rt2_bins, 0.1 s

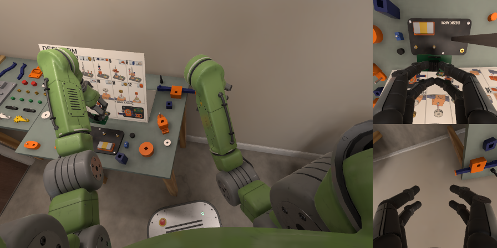R 516 -195 198, 47 -33 -82, 57 82 0, 60, tips 18 -38 146, 18 38 146, -18 38 146, -18 -38 146. L 546 258 119, 1 1 -100, 37 93 1, 14, tips 18 13 147, 18 -17 147, -18 -5 143, -18 6 143. Base. Camera 98 -13 722, 48 -9 -87, -19 -98 0

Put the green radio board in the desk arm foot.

0 128 128 128 128 128 128 133 128 128 128 128 128 128 128 128 128 128 128 128 122 124 116 128 128 129 255 128 128 128 128 128 128 128 127 128 128 129 129 128 128 128
